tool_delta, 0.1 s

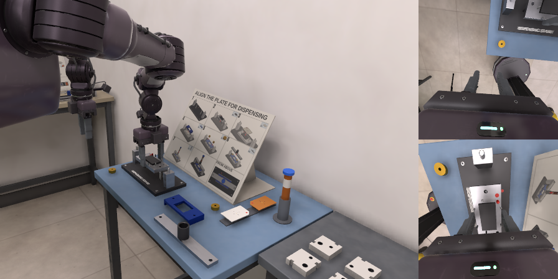R -181 502 1070, 0 100 0, 78 0 62, 57. L -404 414 1083, 0 100 0, 63 0 -78, 40. Base. Camera 565, 1 36 93, 100 -4 0

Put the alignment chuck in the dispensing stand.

R500500515500500500490 L500500500 B500500500
